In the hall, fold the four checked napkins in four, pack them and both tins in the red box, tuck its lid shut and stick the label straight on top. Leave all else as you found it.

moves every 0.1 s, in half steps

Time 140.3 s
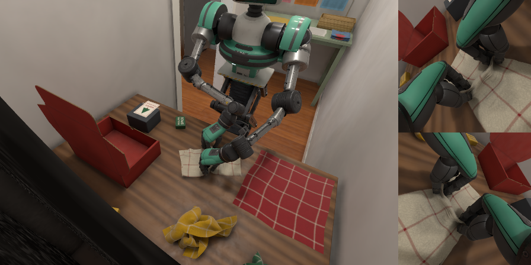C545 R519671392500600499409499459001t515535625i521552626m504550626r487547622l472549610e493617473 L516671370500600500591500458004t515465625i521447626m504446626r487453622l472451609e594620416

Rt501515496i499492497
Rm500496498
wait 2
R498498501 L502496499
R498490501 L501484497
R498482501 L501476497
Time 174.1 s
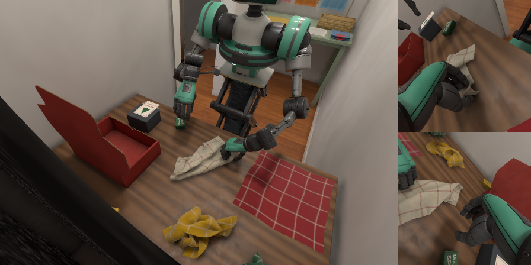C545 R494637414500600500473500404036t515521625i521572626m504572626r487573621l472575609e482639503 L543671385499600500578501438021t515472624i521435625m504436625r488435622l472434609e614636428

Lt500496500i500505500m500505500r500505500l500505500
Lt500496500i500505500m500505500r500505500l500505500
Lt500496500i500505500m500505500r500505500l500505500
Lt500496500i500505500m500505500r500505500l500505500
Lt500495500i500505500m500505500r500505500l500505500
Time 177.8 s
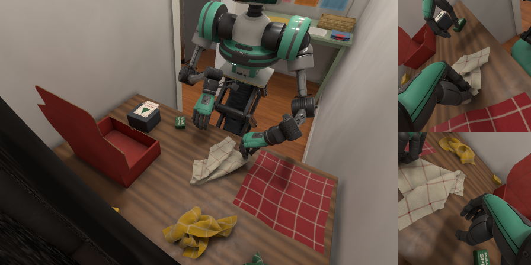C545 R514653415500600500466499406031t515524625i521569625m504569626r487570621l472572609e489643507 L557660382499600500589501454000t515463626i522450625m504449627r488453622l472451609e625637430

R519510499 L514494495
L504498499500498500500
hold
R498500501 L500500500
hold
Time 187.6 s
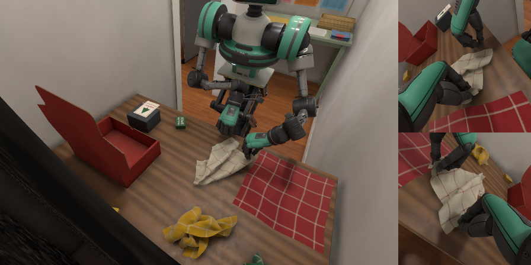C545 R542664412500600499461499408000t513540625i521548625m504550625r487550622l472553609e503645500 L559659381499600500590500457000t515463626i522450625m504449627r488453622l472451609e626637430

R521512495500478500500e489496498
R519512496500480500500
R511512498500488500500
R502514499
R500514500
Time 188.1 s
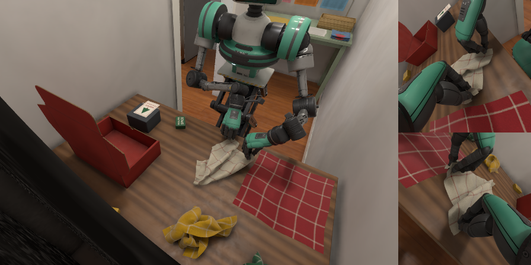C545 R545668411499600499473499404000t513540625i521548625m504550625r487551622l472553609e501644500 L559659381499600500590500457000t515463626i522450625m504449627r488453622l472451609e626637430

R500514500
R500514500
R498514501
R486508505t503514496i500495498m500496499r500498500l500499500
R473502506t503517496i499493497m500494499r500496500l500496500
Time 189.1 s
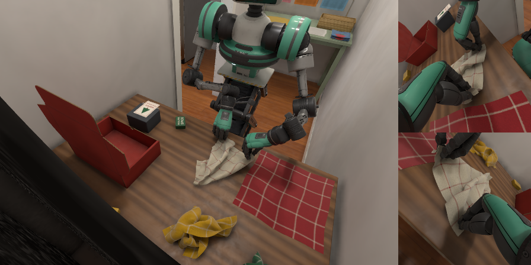C545 R535671413500600499473499404000t513541626i520548625m504548626r487547622l472549609e495645506 L559659381499600500590501457000t515463626i522450625m504449627r488453622l472451609e626637430

R462502509
R461502507
R463502506
R464502508e473494514
R464500508
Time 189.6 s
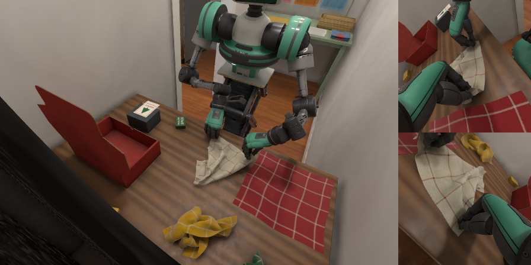C545 R525671415500600499473499404000t513542626i520548625m504548626r487547622l472549609e489644510 L559659381499600500590501457000t515463626i522450625m504449627r488453622l472451609e626637430

R476492504
R489484502
R497478499
R498478501
hold
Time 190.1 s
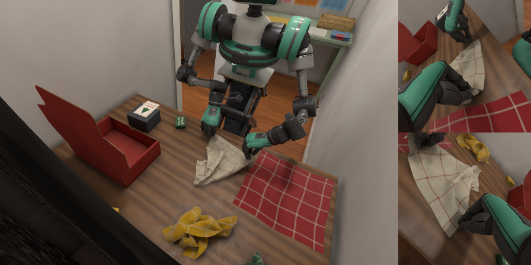C545 R522667415500600499473499404000t513541626i520548625m504548626r487547622l472549609e486643510 L559659381499600500590501457000t515463626i522450625m504449627r488453622l472451609e626637430

R500494500t502504499i501500501m500501500r500502500l500501500
Rt502502499i501503501m500503500r500504500l500504500
Rm500502499
Ri500501500
R498500501i500502501r500501500
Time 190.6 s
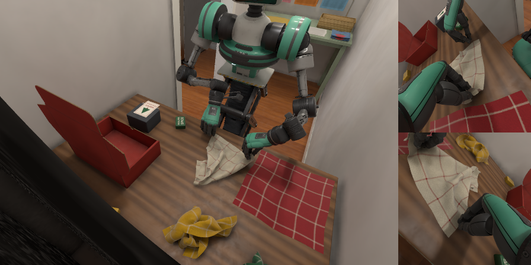C545 R522667415500600499473499404000t513541625i521549625m504550625r487550622l472552609e486643510 L559659381499600500590500457000t515463626i522450625m504449627r488453622l472451609e626637430

R494494502500496500500t501497500i500508502m500506501r500506501l499506501
R491490501500494500500t502486500i500515502m500514501r500514501l498515501
R488488501500494500500t502484499i500520500m500517500r500518500l499520500
R488488501500494500500t501483499i500519499m500517499r500518500l501513500
R488486501500494500500t500489499i500513498m500511500r500511499l501509499
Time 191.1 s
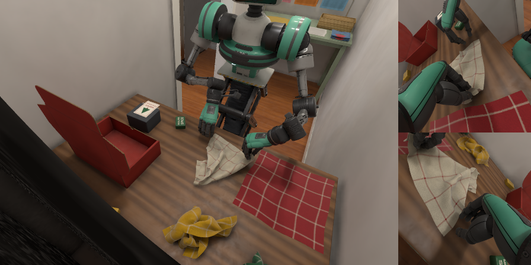C545 R520664416500600499477499403028t515525625i521568627m504568625r487569622l471572610e484642510 L559659381499600500590500457000t515463626i522450625m504449627r488453622l472451609e626637430

R488486501500494500500i500507499l501505499
R487488502500494500500
R488490501500496500500l501502500
R494492502
R498496501500498500500
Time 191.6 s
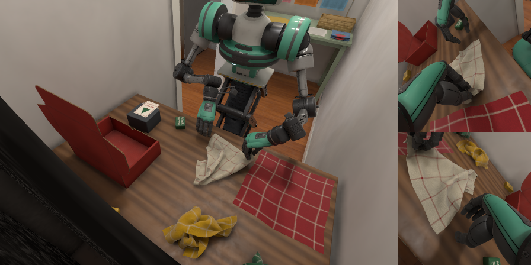C545 R517662416500600499481499402040t515519624i521574626m504574626r487574621l472577609e482641511 L559659381499600500590500457000t515463626i522450625m504449627r488453622l472451609e626637430

hold
hold
R512508497500496500500
R526514492500490500500
R532516490500488500500
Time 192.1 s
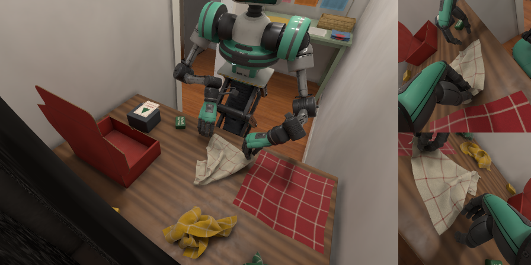C545 R520663415500600499485499401040t515519624i521574626m504574626r487574621l473577609e482641510 L559659381499600500590500457000t515463626i522450625m504449627r488453622l472451609e626637430

R532516490500488500500
R529518490499486498500
R528516491499488498500
R518516495500492500500
R509514499
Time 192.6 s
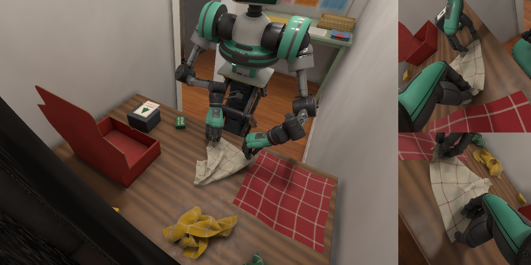C545 R527668413500600499496499400040t515519624i521574626m504574626r487574621l473577609e485642508 L559659381499600500590500457000t515463626i522450625m504449627r488453622l472451609e626637430

R502514499
R500514500
R500514500
R500514500
hold
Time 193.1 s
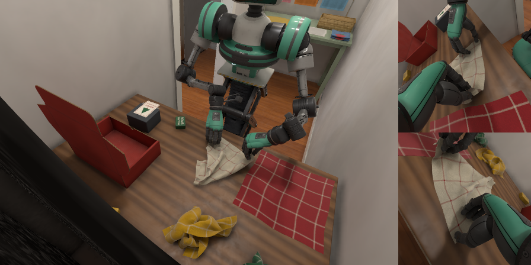C545 R527671412500600499496499400040t515519624i521574626m504574626r487574621l473577609e485643509 L559659381499600500590500457000t515463626i522450625m504449627r488453622l472451609e626637430

hold
hold
Rt500503500i500496499m500496499r500498500l500498500
Rt500505500i500494499m500494499r500495500l500496500
Ri500495500m500495500l500496500
Rt500505500i500496500m500496500r500496500l500496500
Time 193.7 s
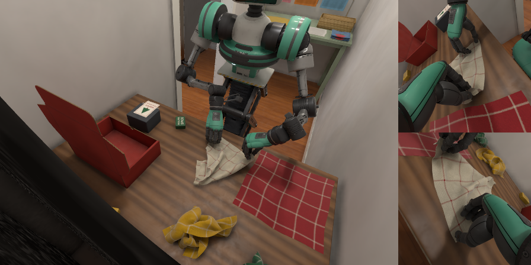C545 R527671413500600499496499400032t515522624i521569625m504569625r487570621l473574609e485643509 L559659381499600500590500457000t515463626i522450625m504449627r488453622l472451609e626637430

Rt500504500i500496500m500496500r500496500l500495500
Rt500504500i500496500m500495500r500496500
Rt500505500i500496500m500495500r500496500l500495500
Rt500505500i500496500m500495500r500496500l500495500
Rt501505500i500496500m500495500r500496500l500495500
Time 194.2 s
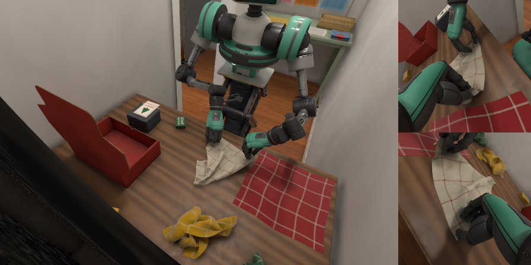C545 R527671413500600499496499400022t514526624i521563625m504562625r487564621l472566609e485643509 L559659381499600500590500457000t515463626i522450625m504449627r488453622l472451609e626637430

Rt501505500i500496500m500495500r500496500l500494500
R498506501t500506500i500496500m500495500r500496500l500494500
Rt500506500i500496500m500495500r500495500l500494500
Rt500506500i500496500m500495500r500495500l500494500
Rt500507500i500495500m500495500r500495500l500494500
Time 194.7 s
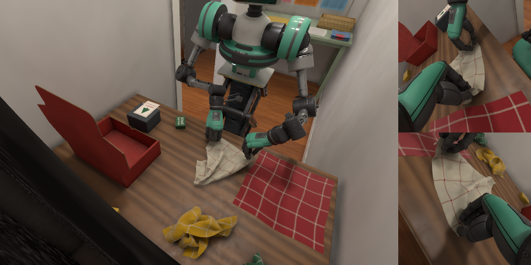C545 R527671413500600499496499400009t514532625i521557625m504554625r487557621l472557610e485643509 L559659381499600500590500457000t515463626i522450625m504449627r488453622l472451609e626637430

Rt501507500i500495500m500495500r500495500l500494500
Rt501508499i500495500m500494500r500495500l501494500
Rt500508499i500495500r500495500
Rt500509499i500495499r500495500
Rt500505499i500498500m501497499
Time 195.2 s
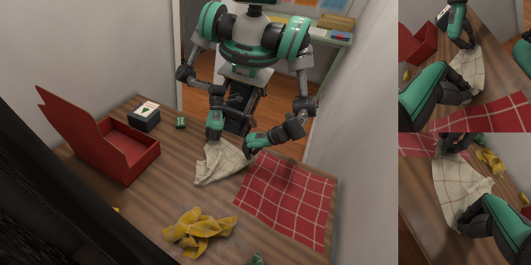C545 R527671412500600499496499400000t516538626i521550625m503549626r487549622l473549610e485643509 L559659381499600500590501457000t515463626i522450625m504449627r488453622l472451609e626637430

Rt500510497i499496499m501496498
Rt500514495i499494498m501495497
hold
hold
R497496502 L500496500
R495486503 L500492500
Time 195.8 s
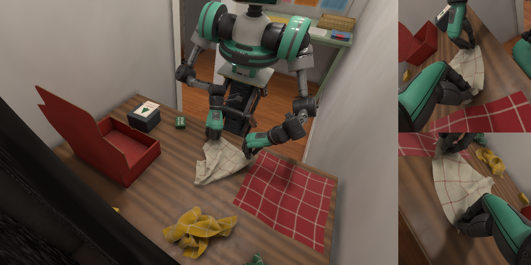C545 R527670413500600499496499400000t516540625i521549625m504549626r487547622l473549610e485643509 L559659381499600500590501457000t515463626i522450625m504449627r488453622l472451609e626637430

R494478502 L500490500
R494474502 L500490500
R492474503 L500490500
R492476503 L500490500e510490493
R494476502502500499500 L500492500e516486491
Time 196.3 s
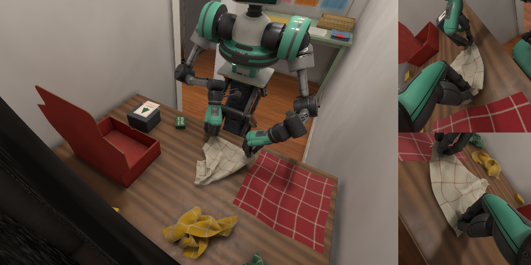C545 R525664413500600499496499400000t516540625i521549625m504549626r487547622l473549610e484642508 L559656381500600500590500457000t515463626i522450625m504449627r488453622l472451609e626635429

R492472503 L501492502500498500500e517490493
R481460501500498500500e480486492 L498496504501488502500e513502505
R468452500497494502500 L495498506502478503500
R460456498496492501500 L491488508502474506500
R458466499496494501500 L492478510501474504500
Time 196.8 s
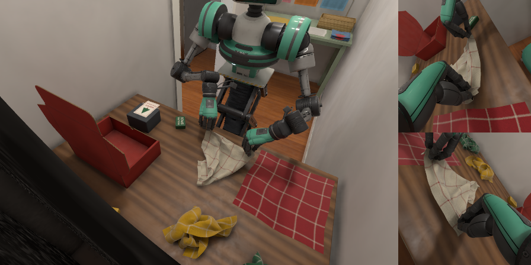C545 R518654413500600497500497400000t516540625i521549625m504549626r487547622l473549610e479638507 L557654382497600501596503471000t515463626i522450625m504449627r488453622l472451609e630636431

R459470497494494499500 L492474510501474504500
R461472496494494499500 L491474511501474504500
R461474496496494501500 L492474513501474504500
R462472494496494501500 L492472513502474506500
R461472496497492499500 L492472513502474506500
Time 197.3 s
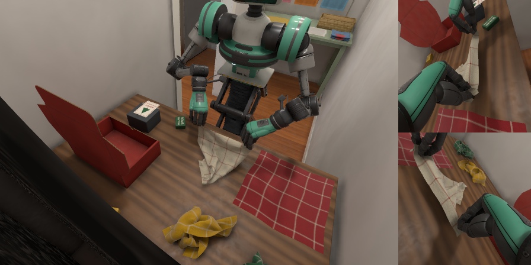C545 R507647412500600493505493400000t516540625i521549625m504549626r487547622l473549610e473635510 L555647385492600500600508495000t515463626i522450625m504449627r488453622l472451609e631638435

R459472494496492498500 L491472516501474504500
R462468490494494499500 L489468520501474504500
R465464488494494499500 L490464524499476506500t501484495
R464462486496494501500 L489462527498476504500
R464462486496494501500 L488462528499476503500
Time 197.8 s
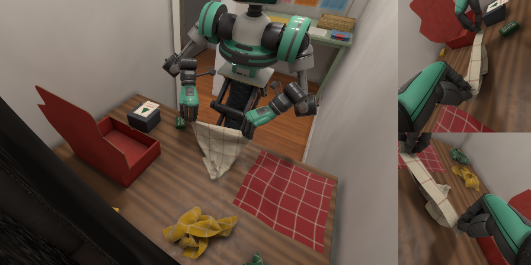C545 R498638409501599489512489401000t516541625i521549625m504549626r487547622l473549610e468630509 L552638391488599498598512518000t515463626i522450625m504448627r488453622l472451609e632641439

R465462485496494501500 L486464529501478504500
R467462484494494499500 L486462529499478506500
R468462485494494499500 L484462530498476504500
R470462484494494499500 L483462531498476504500e480508502
R470462484496494501500 L483462531499478506500
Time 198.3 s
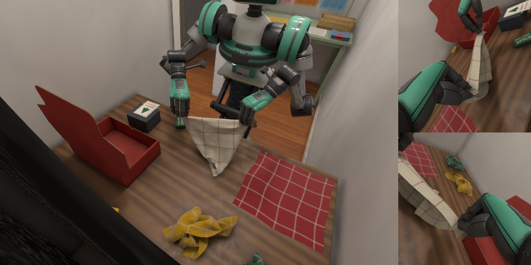C545 R490628404503599484518484403000t516541625i521549625m504549626r487547622l473549610e465626507 L547628399485599494591517538000t514462626i522450626m504449627r488453622l472451609e629642440

R473464485496494501500 L483464529498478504500
R482476491497496499500 L488478518498486501500
R492492496
hold
hold
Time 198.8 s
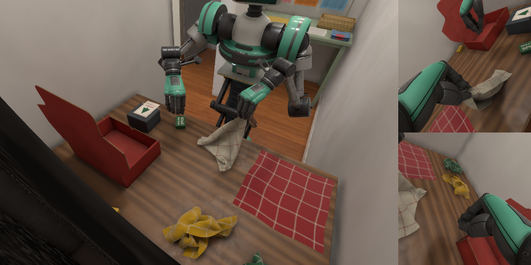C545 R486624402504598483520483404000t515541625i521550625m504547625r487547622l473549610e464623505 L545624402484598492587518546000t514462626i522450626m504449627r488453622l472451609e626643439

hold
Rt501503500i500499500m500503500r500503500l500504500 L500498500
Rt501503500
Rt501503499r500503500
hold
Rt501505498
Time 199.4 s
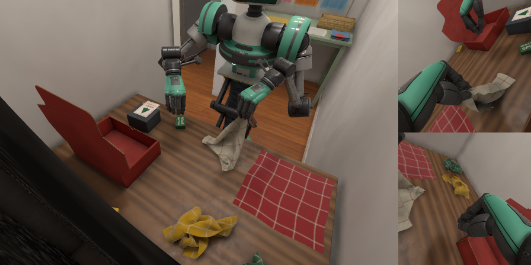C545 R487624402504598483520483404000t515542625i521551626m504550625r487551621l473553610e464623505 L545624402484598492587518545000t514462626i522450626m504449627r488453622l472451609e625643439

Rt501507498i500497499m500499500
Rm500499499
hold
Rt501505498
Rt501506498i499497499
hold
Rt501508498i499496499m500499500
hold
Rt501507498
Rt501505498i500496498
hold
Rt501506497
Rt501509497i499494498m500498499
Rt501510497
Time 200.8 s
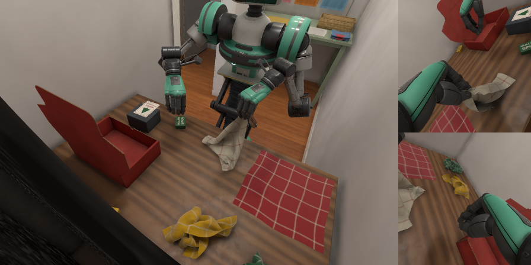C545 R487624402504598483520483404000t515543624i521552626m504550625r487551621l473553610e464623505 L545624402484598492587518545000t514462626i522450626m504449627r488453622l472451609e625643439

R503500501t501509497 L503502501
R510510508501496502500t501500499i500502500m500506501r500508501l498507501 L510512500502508499500
R520522515503492501500t501482501i501517501m500520501r500518501l498515502 L517520500501514497500
R527526518503490501500t501476501i500526500m499529500r500527500l499526500 L520526498502518496500
R527526518504490502500t500473501i499525500m501522500r501519499l501522499 L520528498502518496500
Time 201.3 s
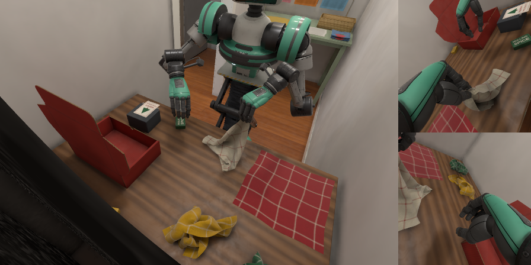C545 R491629405504599485525484405033t515525625i522572627m503573626r487574622l471574611e464625507 L549629401486599494592515536000t514462626i522450626m504449627r488453622l472451609e629643441

R525528519506490501500i499514499m501513500 L520526498501518497500
R525528519506490501500m501505500r500506500l501506499 L522526500499518496500
R525528519503490501500t500497499 L522526500501518494500
R524526517503490501500 L522528500501518494500
R527528518506490501500 L520528498502518496500
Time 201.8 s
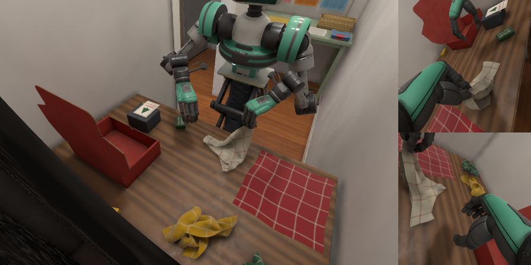C545 R497636410504599489534488407054t515512624i521581626m504581626r487582622l472584610e465628510 L554636401489599497597512521000t514462626i522450626m504449627r488453622l472451609e635643444

R527526518504488502500 L520526498502518496500
R527526518504488502500 L520526498502518496500
R524528517504490499500 L523528499499518496500
R521526512504488499500 L523528494499516496500
R517526508504486502500 L523530491501514494500
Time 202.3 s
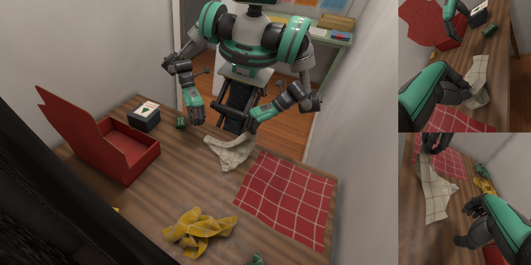C545 R504643415504600493544492411054t515512624i521581626m504581626r487582622l472584610e466630512 L560643401492600499600508505000t514462626i522450625m504449627r488453622l472451609e640642447

R516528506504486502500 L522530490501514494500
R516528506504486502500 L524530489499514496500e508498504
R515528507504486502500 L522530490499514496500e505498504
R516528509504486502500 L522530490499514496500
R516528509504486502500 L521530488498514494500
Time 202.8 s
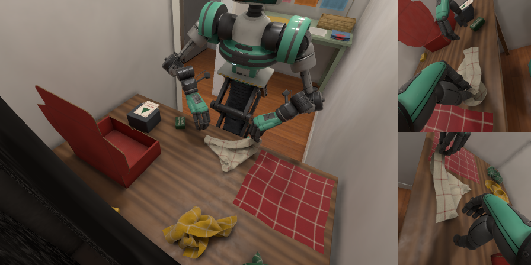C545 R508651417502600497555496417054t515512624i521581626m504581626r487582622l472584610e467631512 L566652398496600500600504492000t514462625i522450625m504449627r488453622l472451609e642641447

R516528506505486504500 L523530487498514494500
R516528506505486504500 L524530489501514494500
R513524505504488502500 L522528490501514494500
R508516504501492502500 L513516494
hold
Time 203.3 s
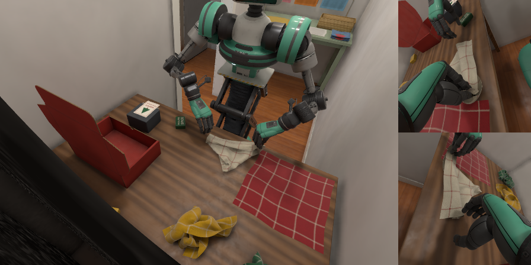C545 R511657418500600500564500423054t515512624i521581626m504581626r487582622l472584610e468632511 L571658395500600500598500482000t514462625i522450625m504449627r488453622l472451609e645639446

hold
hold
R520510498500490500500 L498502501
R542522493500480500500 L495504503
R552526491500474500500 L493504505
R549526490500474500500 L492504503
